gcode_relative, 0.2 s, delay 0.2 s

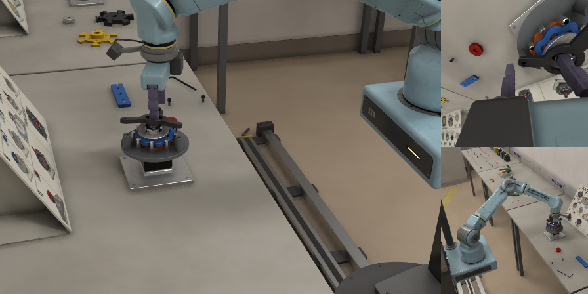R 652 -37 122, -1 -2 -100, 38 92 -2, 64. Base. Camera 920 1213 743, -26 -83 -49, -96 29 2

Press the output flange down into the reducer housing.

G91 G1 X0.4 Y0.0 Z0.2 A0.2 B-0.2 C-1.7 S72.0
